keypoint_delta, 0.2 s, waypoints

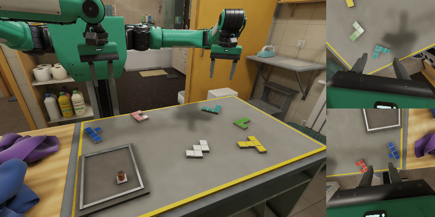R -198 188 528, 0 100 0, -92 0 -40, 40. L 247 212 677, 0 100 1, -95 0 33, 68. Camera 427, 0 48 88, 100 -1 0

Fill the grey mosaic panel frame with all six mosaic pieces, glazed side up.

R525548538499499505503500497 L527542474509500515493499481
